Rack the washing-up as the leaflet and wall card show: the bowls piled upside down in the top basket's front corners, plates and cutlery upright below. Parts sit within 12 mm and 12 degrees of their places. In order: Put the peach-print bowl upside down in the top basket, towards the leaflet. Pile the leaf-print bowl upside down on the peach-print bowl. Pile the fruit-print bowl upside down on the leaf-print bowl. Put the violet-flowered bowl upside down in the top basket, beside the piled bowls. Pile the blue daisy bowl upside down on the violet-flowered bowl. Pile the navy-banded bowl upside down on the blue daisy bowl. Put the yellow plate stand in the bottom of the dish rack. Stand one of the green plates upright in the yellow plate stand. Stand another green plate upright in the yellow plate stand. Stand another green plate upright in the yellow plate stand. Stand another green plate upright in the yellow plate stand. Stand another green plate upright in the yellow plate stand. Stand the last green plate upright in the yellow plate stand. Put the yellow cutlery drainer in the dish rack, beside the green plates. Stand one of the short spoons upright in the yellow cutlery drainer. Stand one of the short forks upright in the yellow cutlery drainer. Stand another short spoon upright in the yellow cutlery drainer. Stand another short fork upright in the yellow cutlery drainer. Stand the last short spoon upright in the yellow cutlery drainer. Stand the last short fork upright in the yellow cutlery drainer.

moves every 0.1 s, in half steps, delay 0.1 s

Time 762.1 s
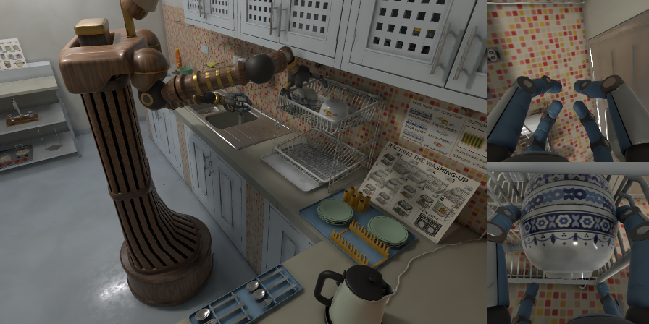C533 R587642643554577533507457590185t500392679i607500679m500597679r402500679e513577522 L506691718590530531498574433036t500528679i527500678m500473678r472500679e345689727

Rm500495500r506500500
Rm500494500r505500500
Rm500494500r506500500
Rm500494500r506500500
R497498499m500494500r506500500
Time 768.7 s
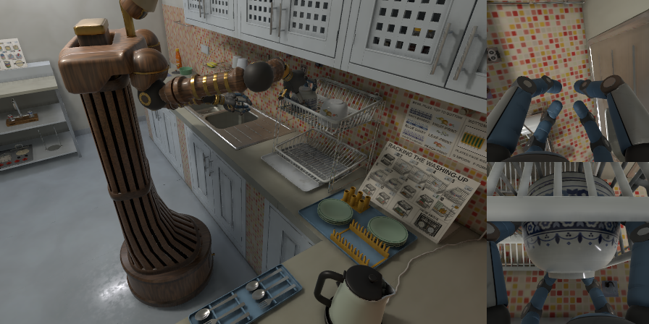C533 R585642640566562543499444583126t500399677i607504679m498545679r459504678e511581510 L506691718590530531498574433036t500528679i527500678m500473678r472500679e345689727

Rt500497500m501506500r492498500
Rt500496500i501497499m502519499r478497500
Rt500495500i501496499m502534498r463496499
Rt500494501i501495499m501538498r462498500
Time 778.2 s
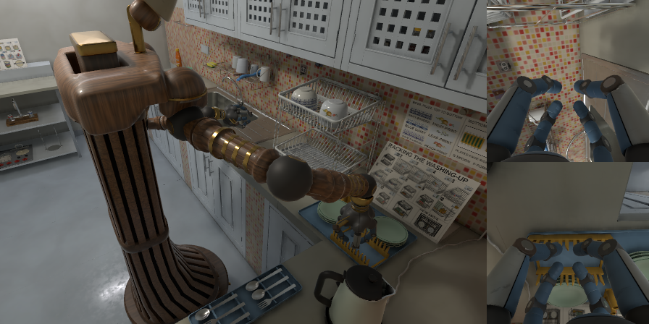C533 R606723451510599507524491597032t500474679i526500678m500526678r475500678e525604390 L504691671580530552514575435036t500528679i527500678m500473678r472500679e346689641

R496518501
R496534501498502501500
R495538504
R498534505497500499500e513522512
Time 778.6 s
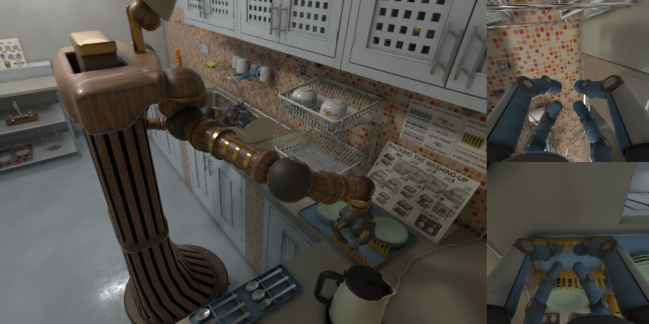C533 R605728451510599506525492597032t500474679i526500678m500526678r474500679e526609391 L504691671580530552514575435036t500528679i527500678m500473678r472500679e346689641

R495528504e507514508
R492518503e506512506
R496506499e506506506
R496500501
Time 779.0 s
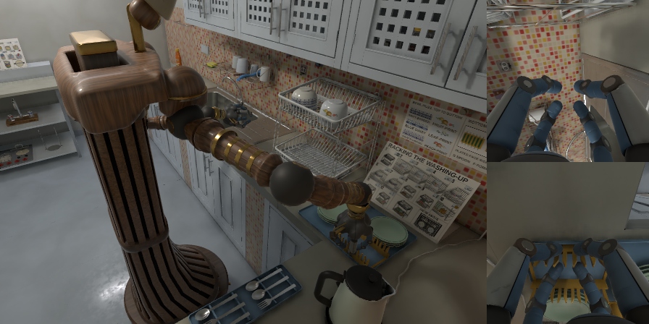C533 R605735451510599505525493597032t500474679i526500679m500526678r474500679e527611392 L504691671580530552514574435036t500528679i527500678m500473678r472500679e346690641

hold
Rt500503500i498500500m500498500r502500500
Rt500505500i496500500m500496500r504500500
Rt500505500
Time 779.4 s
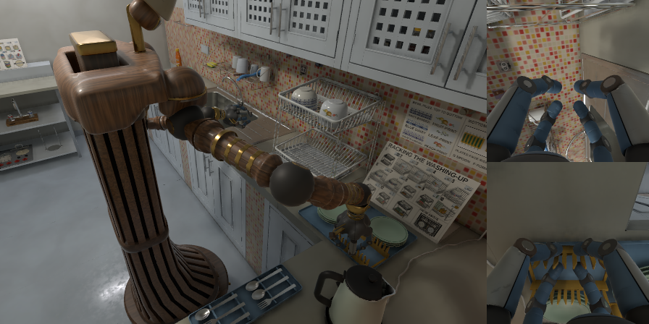C533 R605734451510599505525493597030t500475679i525500679m500525678r475500679e527611392 L504691671580530552514575435036t500528679i527500678m500473678r472500679e346689641

Rt500505500i495500500m500496500r505500500
Rt500505500i495500500m500496500r505500500
Rt500505500i495500500m500496500r505500500
Rt500505500i495500500m500495500r505500500
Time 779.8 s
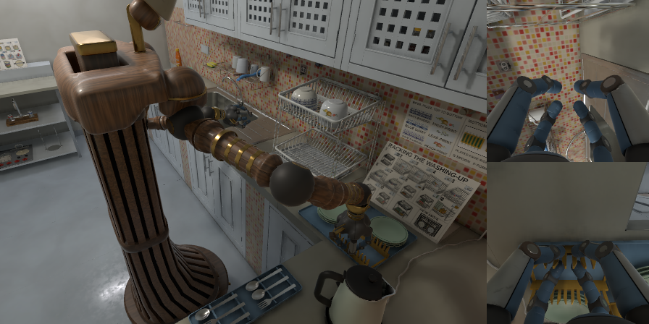C533 R605734451510599505525493597019t500482679i520500679m500521679r480500679e527611392 L504691671580530552514575435036t500528679i527500678m500473678r472500679e346689641

Rt500505500i495500500m500495500r505500500
Rt500505500i495500500m500495500r505500500
Rt500500499i495500500m500500499r501500500
Rt500503498i496500498m500496498r505500498
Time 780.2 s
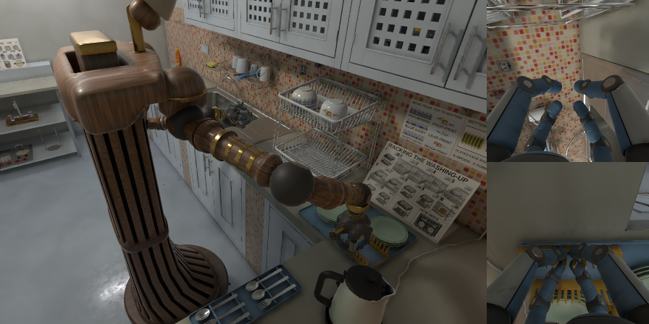C533 R605734451510599505525493597012t500486680i515500680m500517680r483501680e527611392 L504691671580530552514575435036t500528679i527500678m500473678r472500679e346689641

Rt500507496i492500495m501490495r511499494
Rt500511494i487500491m501485492r516499490
Rt500511494m501484491r516499490
Ri488502493m501486492r515498491
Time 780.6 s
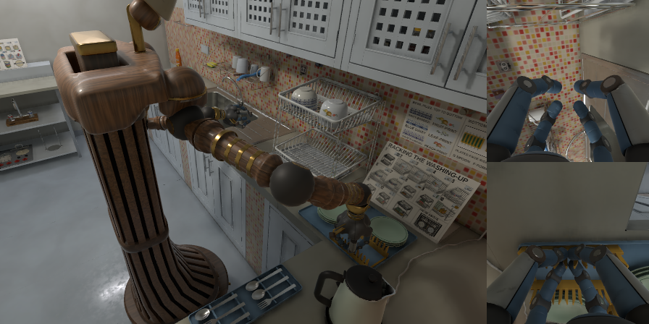C533 R605734451510599505525493597007t500488678i512499677m498514678r486502678e527611392 L504691671580530552514575435036t500528679i527500678m500473678r472500679e346689641

Rt500507496i492503495m502490494r512496493
Rt500505497i495503497m503494497r509495495
R499496503r509494495
hold
Rr510494494
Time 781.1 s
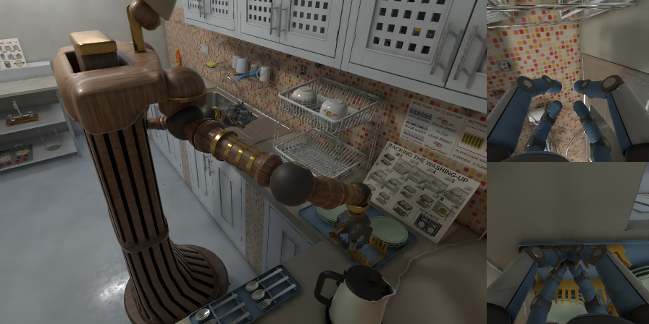C533 R605734452510599505525493597006t500488678i512499677m498514677r486502678e527611393 L504691671580530552514575435036t500528679i527500678m500473678r472500679e346689641

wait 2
Ri495504497r510493494
R496488501
R496476499
R494458496
R492444495t499506497m504493496r510492494
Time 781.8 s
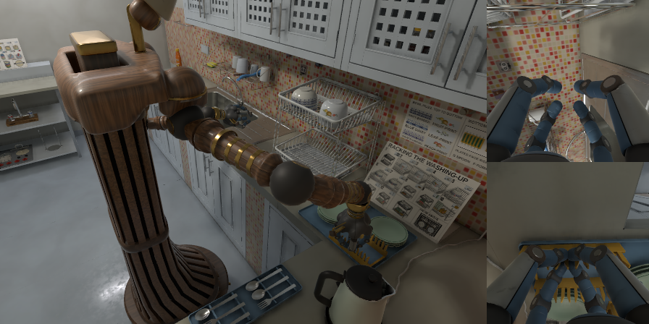C533 R605731451510599505525493597006t500488678i512499677m498514678r486502678e526608391 L504691671580530552514575435036t500528679i527500678m500473678r472500679e346689641

R489440493t499507496i493504496m505492495r512491493e488460490
R487446494t499508496i492504496m505490494r514491492e488460491
R491466499t499509495i491505495m505489493r515491491
Rt499509495m505489494
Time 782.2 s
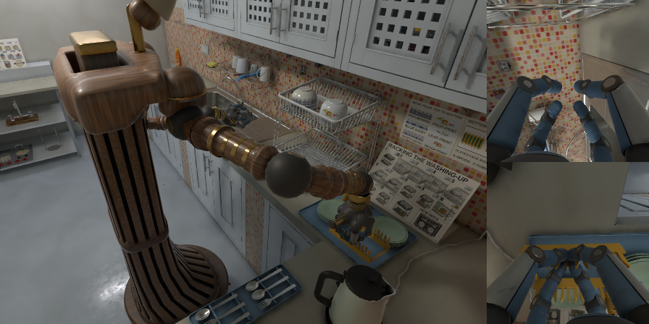C533 R603719450511599505525493597006t500488678i512499677m498513677r486502678e523600389 L504691671580530552514575435036t500528679i527500678m500473678r472500679e346689641

Rt499509495r514490491
Rt499509495m505490494
hold
R496496499
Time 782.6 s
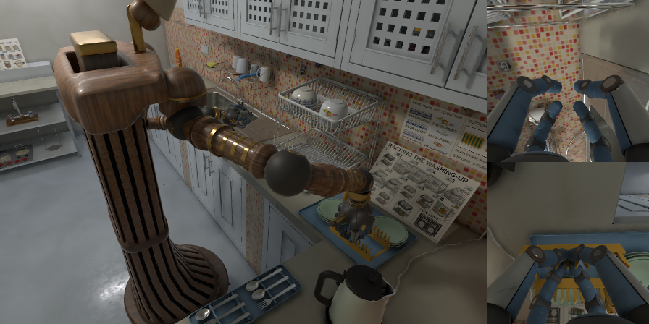C533 R603719450510599505525493597005t500488678i511499677m498513677r486502678e523600389 L504691671580530552514575435036t500528679i527500678m500473678r472500679e346689641

R494496502
R495496504
Rt499509495m506490494
R496496501t499509495
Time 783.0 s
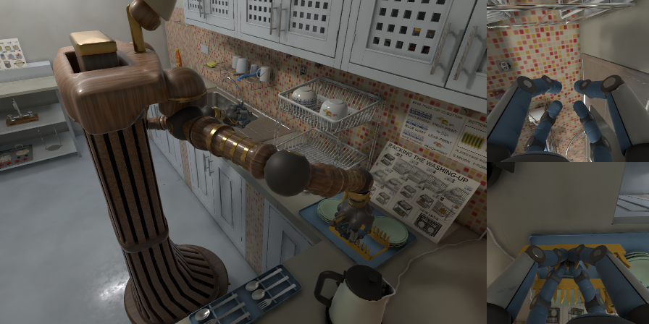C533 R603719450510599505525493597005t500488678i511499677m498513677r486502678e523600389 L504691671580530552514575435036t500528679i527500678m500473678r472500679e346689641

Rt499509495i492506495
Rt499509495
R488496519501500497500t499509495
R469494556504500494500t498509495i492506496
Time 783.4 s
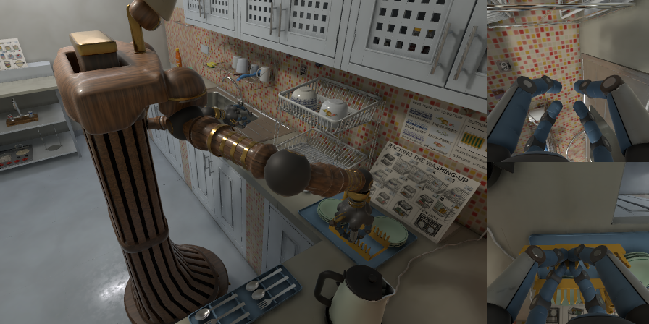C533 R602719452511599505524492597005t500488678i511500677m498513677r486502678e523600389 L504691671580530552514575435036t500528679i527500678m500473678r472500679e346689641

R453492587505500492500t498509495e510494509
R448492602505500492500t498509495e523494522
R446494605504500492500t498509495m507490495e525504523
R448496602506500494500t498509495e525512523
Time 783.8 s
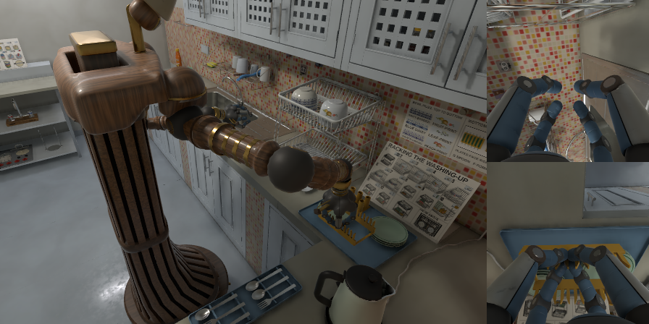C533 R591718473517598508524488596005t500488678i511500677m499513677r486502678e527599392 L504691671580530552514574435036t500528679i527500678m500473678r472500679e346689641

R451494599506500494500t498509495
R453488600505500492500t498509495m507490494
R450490603505498492500t498509495e535526536
R451492601506498494500t498509495e539526543 Le503502503
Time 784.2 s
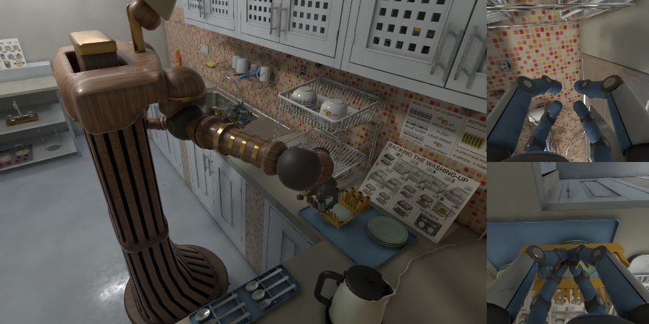C533 R581717496522597512523483596005t500488678i512499677m499513677r486502678e533604399 L504691671580530552514575435036t500528679i527500678m500473678r472500679e346690641

R455490599506500494500t498509495i492507495e542528546
R456486597505500492500t498509495e541532553
R455490597505500492500t498509495e541536555
R457490599507500491500t498509495e541540566
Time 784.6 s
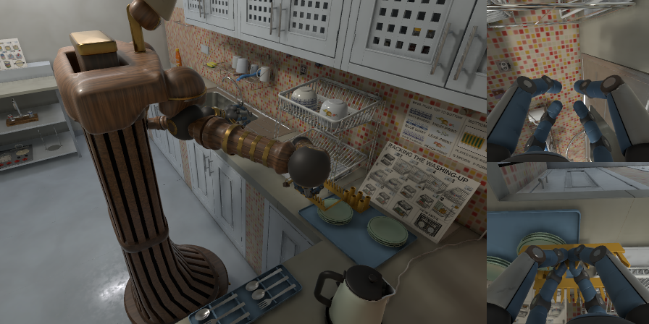C533 R572715518528595516522478595005t500488678i512500677m499513677r486502678e542610410 L504691671580530552514575435036t500528679i527500678m500473678r472500679e346690641

R455494599505500492500t498509495e543542576
R455496599505500492500t498509495e543538582
R453498600505500492500t498509495
R453496598505500492500t498509495
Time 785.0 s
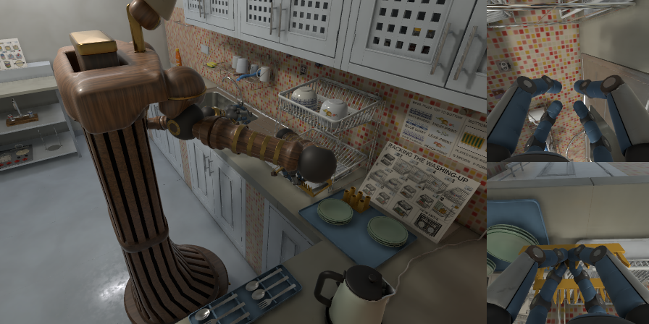C533 R563714541533592519521473594005t500488678i512500677m499513677r486502678e552619428 L504691671580530552514574435036t500528679i527500678m500473678r472500679e346689641

R453494598505500492500t498509495m508490494e532538595
R453494598505500492500t498509495e528534607
R453492600505500492500t498509495e523532611
R454490602507500491500t498509495e517528611
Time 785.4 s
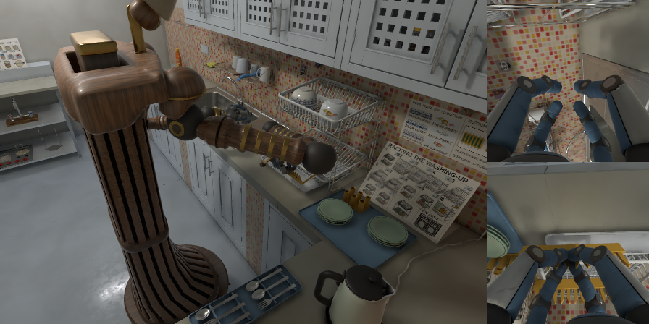C533 R553713563539589523519468593005t500488678i512500677m499513677r486502678e558627451 L504691671580530552514574435036t500528679i527500678m500473678r472500679e346689641

R453490600507498491500t498509495e509526614
R455492597505498492500t498509495r514490492e503526614
R461492593506500494500t497509495e498522605
R479494589506500494500t497510495e494514594
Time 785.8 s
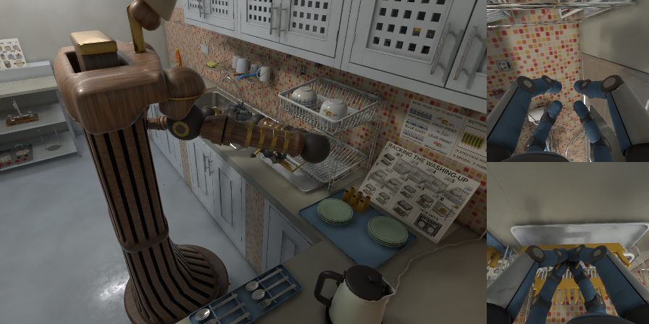C533 R544711586543586526517464592005t500488678i512500677m499513677r486502678e559632476 L504691671580530552514574435036t500528679i527500678m500473678r472500679e345689641

R500498583504500494500t497510495e491508582
R524500577504500494500t497509495e492504565
R544504569t497509495e494500547
R567510563t497509495e493504534
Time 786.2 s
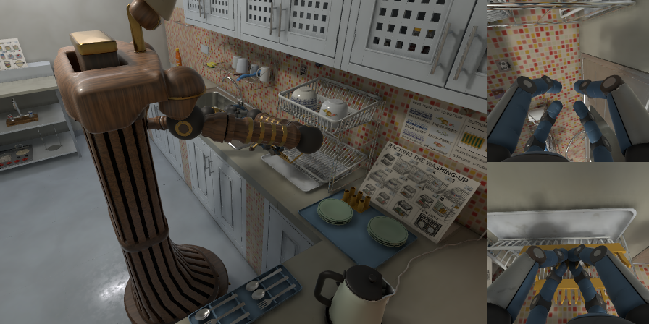C533 R548712604547584527516462591005t500488678i512500677m499513677r486502678e557633492 L504691671580530552514574435036t500528679i527500678m500473678r472500679e345689641

R583514557t497509495e495500527
R591516550t497509494m508490494e494502525
R587516547t497509494e494504524
R574520541t497509495e491508529
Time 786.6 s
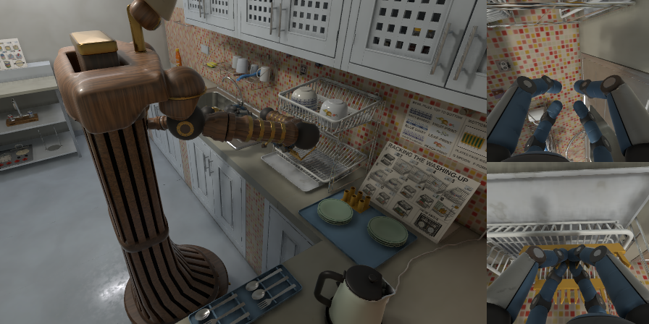C533 R567716617546584527516462591005t500488678i512500677m499513677r487502678e556633499 L504691671580530552514574435036t500528679i527500678m500473678r472500679e345689641

R554528531501498502500t497510495i492507496e489514529
R529540515t497510495e490518521
R512542504499500503500t497510495e490522514
R506532498499500504500t497510494
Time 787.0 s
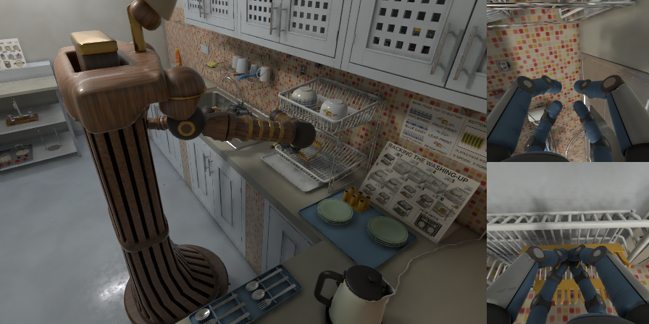C533 R574725623544586526517464592005t500488678i512500677m499513677r486502678e554637504 L504691671580530552514574435036t500528679i527500678m500473678r472500679e345689641

R505518496t497510494
R502508495t497510494
Rt497509494
Rt497509494m509490494
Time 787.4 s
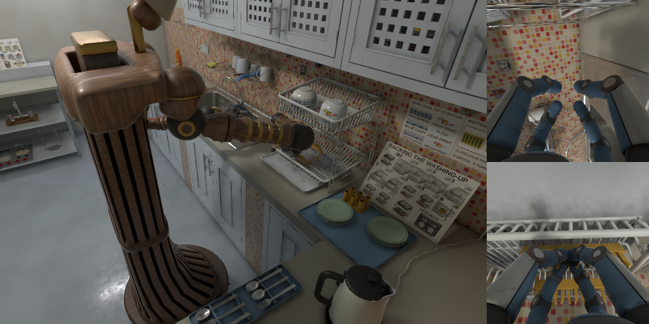C533 R575728622543586526517464591005t500488678i512500677m499513677r487502678e553638504 L504691671580530552514574435036t500528679i527500678m500473678r472500679e345689641

Rt497509494
R499496498500500500500t497510495
R499496496t497510495
R500498494t497510495
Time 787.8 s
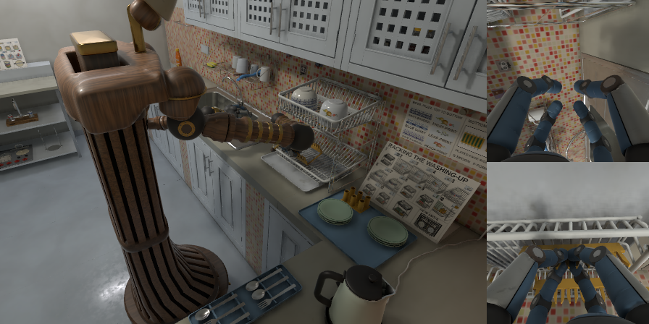C533 R575727622543586526517464592005t500488678i512500677m499513677r487502678e553638504 L504691671580530552514574435036t500528679i527500678m500473678r472500679e345689641

R500498489t498508495i494504496m504492495r511496493
R502500493500500500500t499503499i497502499m503497499r504497498
R504502499t500499500i501500500m500501500r499500500
R506500504t500498500r499499500
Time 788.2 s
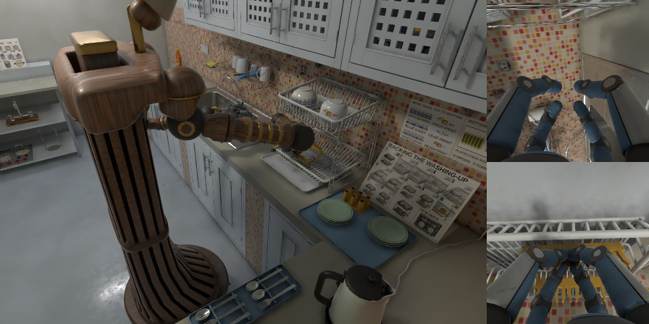C533 R575728622543587526517464592007t500488679i512500678m498514678r485503679e553639503 L504691671580530552514574435036t500528679i527500678m500473678r472500679e345689641

R508494505t500498500i502500500m501501500r499499500
R510492505t500497500i503501500m502502499r499498499
R510492505t500499500m502500499
R508492504t500491500i509502501m502507499r494497499
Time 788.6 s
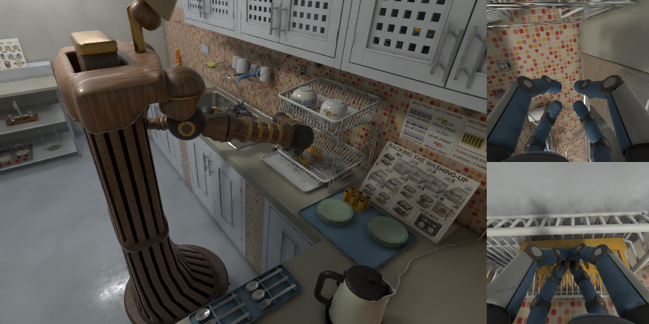C533 R578727623543587526518464592012t500485678i514498677m498517678r483504679e553638505 L504691671580530552514574435036t500528679i527500678m500473678r472500679e345689641

R504490501t500487500i515502501m503511499r489496499
R501480497502500495500t500486500i516503502m503513500r488495499
R499466496505500492500t500493500i510501501m501507501r493498500e506484498
R493462492505500492500t500500501i502500501m500501501r499500501
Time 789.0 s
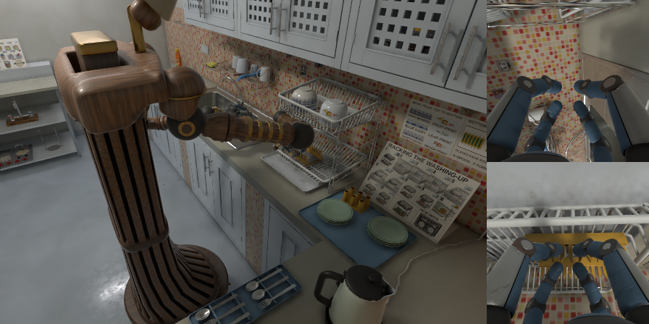C533 R578723624545585527516462591037t500472678i528501678m501528678r472499677e554636504 L504691671580530552514574435036t500528679i527500678m500473678r472500679e345689641

R486462486505500492500i497499500m499497501
R459466470505500492500
R432468454504500494500t500501500e510492469
R422470450502500495500e509492471
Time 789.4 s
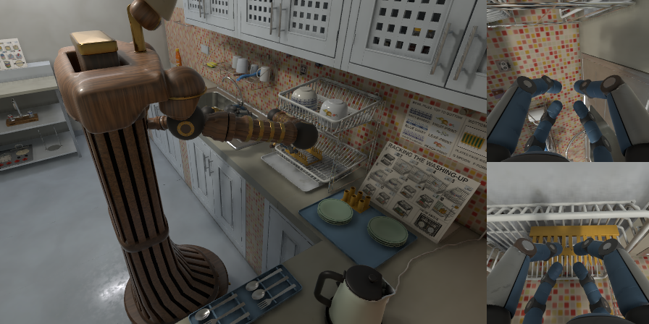C533 R570715618550581531514458589032t500474679i526500678m500526679r473500678e556634497 L504691671580530552514574435036t500528679i527500678m500473678r472500679e345689641

R420468450502500495500e506494476
R422472450502500495500e504500477
R426474448502502495500e502504482
R453484464e501502491
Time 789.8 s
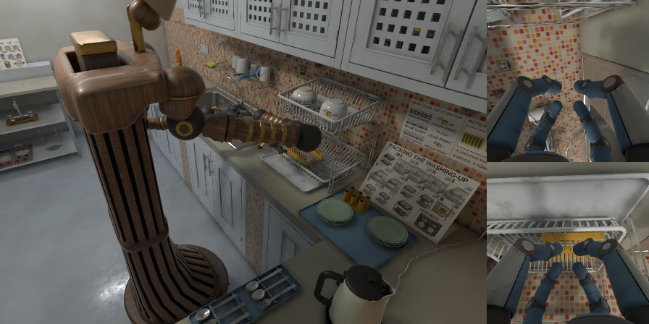C533 R553709607553578533512454588032t500474679i526500678m500525679r474500678e557633491 L504691671580530552514574435036t500528679i527500678m500473678r472500679e345689641

R483494487e501498502
hold
hold
hold
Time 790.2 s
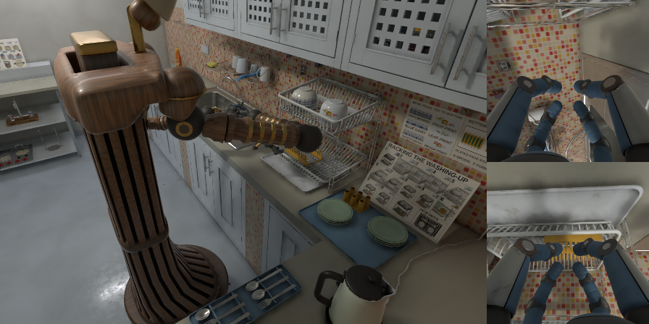C533 R551708606554578532512455588032t500474679i526500678m500525679r474500678e558633491 L504691671580530552514574435036t500528679i527500678m500473678r472500679e345689641

hold
R501500496
R502500495
hold
hold
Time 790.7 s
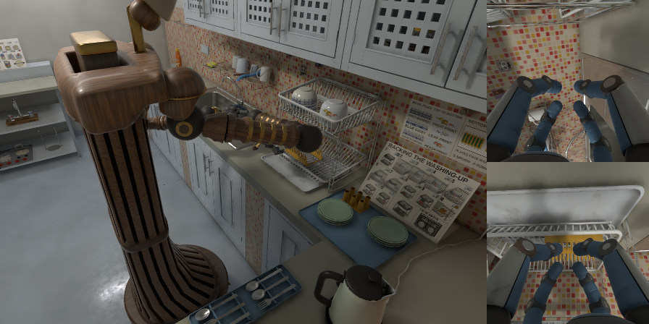C533 R551708606554578532512455588032t500474679i526500678m500525679r474500678e558633491 L504691671580530552514574435036t500528679i527500678m500473678r472500679e345689641

hold
R522504460496498506500t500495499i506500500m500506500r495500500 L526518473494496513500
R544510422491496512500t500497499i503500500m500504500r497500500e514482414 L553538447489494523500
R553512406490496514500t500492500i508500500m500508500r492500500e512476400 L562536420490492525500
R548510410491496516500t500497501i503500501m500503501r497500501e507476408 L556524407494492524500e623540487
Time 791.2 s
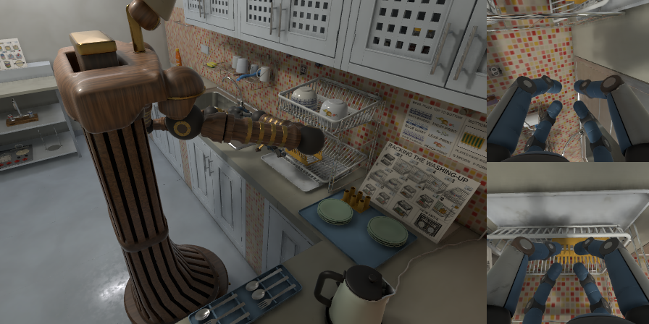C533 R557710595549582530513459590039t500471678i529500678m500529679r471500678e560630476 L511697664575541552508572431036t500528679i527500678m500472678r472500679e363695642

R546508415491496516500t500493500i508500500m500508500r492500500e503476416 L545514403499494520500e616536479
R545506418490496514500t500497500i503500500m500503500r497500500e499474422 L537506403501496515500e604534469
R545506418488496515500t500492500i508500500m500508500r492500500e497474427 L532498401503496508500e592532460
R546506417488498515500t500498500i503500500m500503500r498500500e494474430 L529492398506498504500e584530457
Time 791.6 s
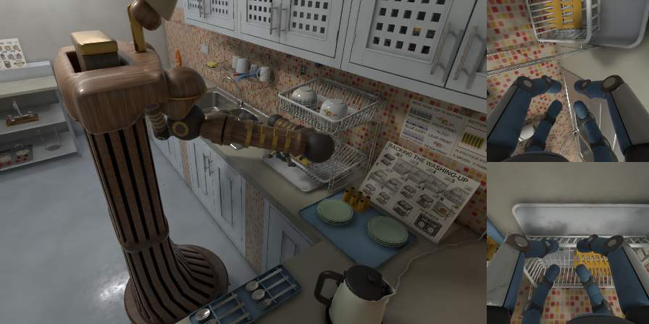C533 R568712576538589525514468594051t500464679i535500678m500535679r464500678e560624457 L521700643567552554501572430036t500528679i527500678m500472678r472500679e385702636

R547508413490498514500t500493500i508500500m500508500r493500500e491474433 L524486396506500500500e575526454
R546508411490496514500t500498500i503500500m500503500r497500500 L519480393505500496500e565522451
R546508411488496515500t500493500i508500500m500508500r492500500 L509478395506500494500e552520451
R549510412488496515500t500498500i503500500m500503500r497500500 L500478396505502492500e541518453
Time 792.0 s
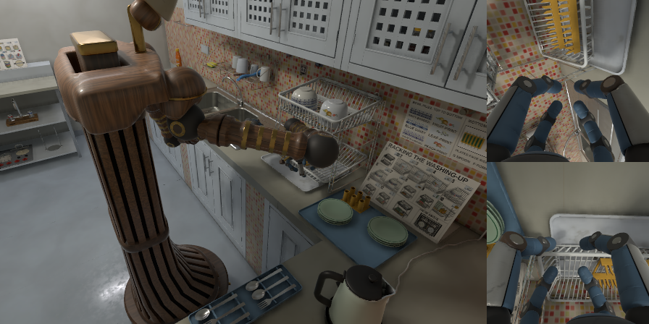C533 R578715557528594519515477596063t500458679i541500679m500541679r459500679e557618442 L526697619566549556502574433036t500528679i527500678m500472678r472500679e399707625

R550510414490496514500t500493500i507500500m500507500r493500500 L497478397504504488500
R550508416490498514500t500498500i502500500m500502500r497500500 L495478398503504486500
R548506416488498515500t500493500i507500500m500507500r492500500 L492476401503504484500
R546506417488496515500t500498500i503500500m500503500r497500500e491488476 L487472405502506482500
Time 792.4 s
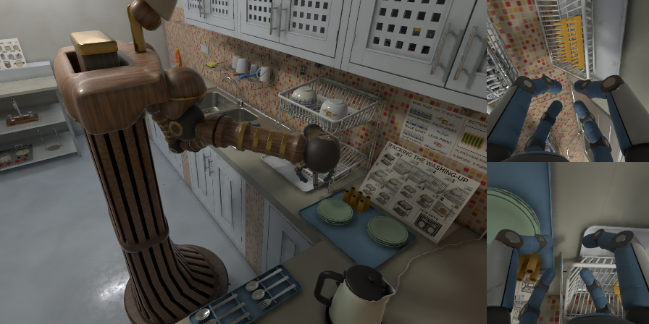C533 R589718537516598512514486598074t500453679i547500679m500547679r453500679e553615431 L526692596572541556506576435036t500528679i527500678m500473678r472500679e405711614

R548506416490496512500t500493500i508500500m500508500r493500500e494488483 L477470408501506480500
R549506418490496512500t500498500i503500500m500502500r498500500 L474470416499506479500
R547510419488498515500t500493500i507500500m500507500r493500500 L482480449
R540510424488498513500t500489500i510500500m500511500r489500500 L493492486
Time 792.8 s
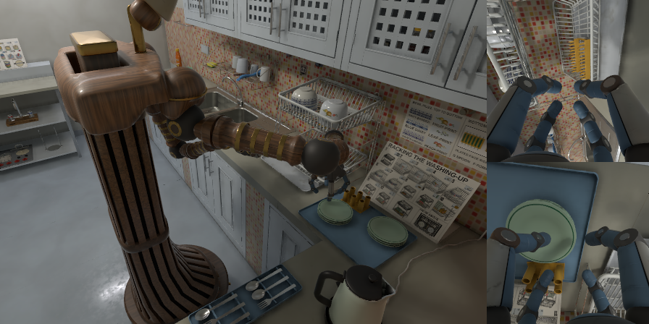C533 R600720518505600505512495599086t500447679i553500679m500553679r447500679e552614427 L522685576579531553514574435036t500528679i527500678m500473678r472500679e406713607

R522506456492498507500t500484500i515500500m500516500r484500500e501502504
R504500488t500482500i518500500m500518500r482500500e501500504
Rt500482500i519500500m500519500r481500500e501500504
R496498501t500482500i519500500m500519500r481500500
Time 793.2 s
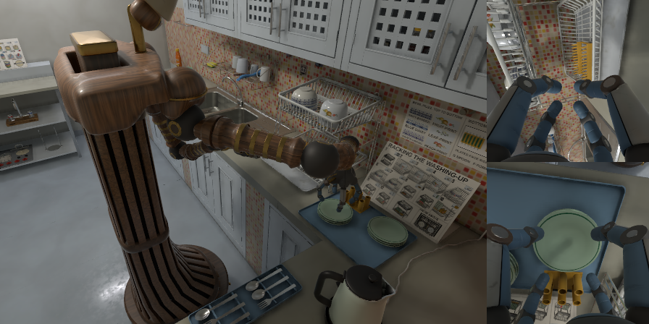C533 R605721509500600501511499599121t500429679i569500679m500570679r430500679e551614426 L522685576579531553514575435036t500528679i527500678m500472678r472500679e406713608

Rt500482500i519500500m500519500r481500500
R498498501500500500500t500484500i519500500m500519500r481500500
Rt500485500i516500500m500516500r484500500
Rt500489500
